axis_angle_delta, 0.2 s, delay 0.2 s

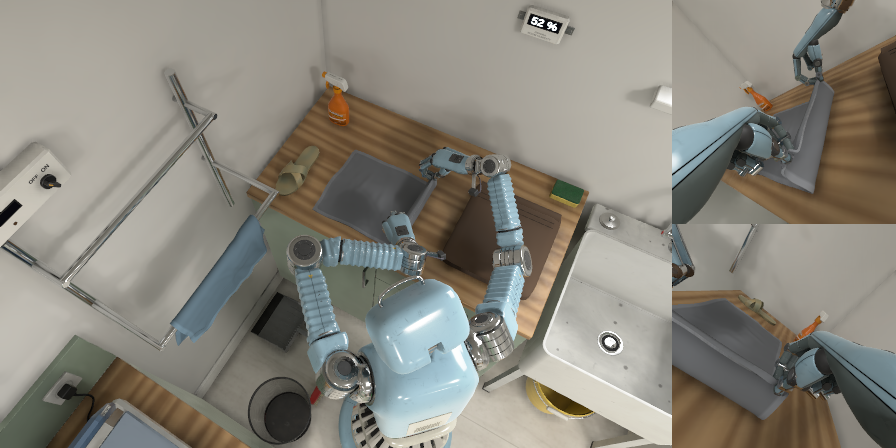R 661 -288 991, 7 7 -99, 74 67 10, 0, tips 16 75 127, 25 91 126, 9 92 126, -10 64 58, -22 62 51. L 482 -113 992, 6 0 -100, -99 9 -6, 0, tips 16 -87 123, 26 -101 126, 7 -101 126, -10 -64 58, -22 -62 51. Camera -141 201 2327, 47 -9 -88, -25 -97 -4

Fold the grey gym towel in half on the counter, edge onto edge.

right position: 5.8 5.5 2.8; rotation: 0.34 -0.51 -0.79 9.2; thumb: 0.2 2.4 -1.0; index: -0.3 -1.0 -0.3; middle: -0.4 -1.3 -0.5; ring: 0.0 0.0 0.0; little: 0.1 -0.1 0.0
left position: 5.9 5.6 2.8; rotation: -0.05 -0.55 0.83 4.4; thumb: 0.2 -1.5 -0.7; index: -0.2 1.1 -0.3; middle: -0.1 1.1 -0.3; ring: 0.0 0.0 0.0; little: 0.1 0.0 0.0
